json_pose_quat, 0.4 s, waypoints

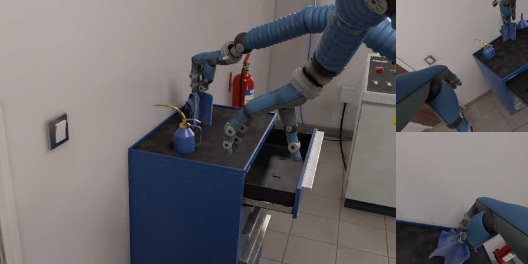R 984 -650 323, 24 -13 -96, 85 -45 28, 0, tips 27 64 198, 38 87 201, 7 84 200, -22 81 194. L 592 -100 338, 0 0 -100, -100 0 0, 154, tips 26 17 196, 37 -167 198, 7 -168 200, -22 -169 194. Camera 411 1042 840, 30 -88 -37, -94 -33 4
{"right": {"position": [0.984, -0.650, 0.323], "rotation": [0.121, 0.848, 0.511, 0.070], "gripper": 0.000, "thumb": [0.027, 0.064, 0.198], "index": [0.038, 0.087, 0.201], "middle": [0.007, 0.084, 0.200], "ring": [-0.022, 0.081, 0.194]}, "left": {"position": [0.592, -0.100, 0.338], "rotation": [0.000, -0.707, 0.707, 0.001], "gripper": 0.154, "thumb": [0.026, 0.017, 0.196], "index": [0.037, -0.167, 0.198], "middle": [0.007, -0.168, 0.200], "ring": [-0.022, -0.169, 0.194]}}

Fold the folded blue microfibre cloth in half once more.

{"right": {"position": [0.984, -0.651, 0.323], "thumb": [0.031, 0.098, 0.185], "index": [0.036, 0.065, 0.192], "middle": [0.008, 0.075, 0.195]}}
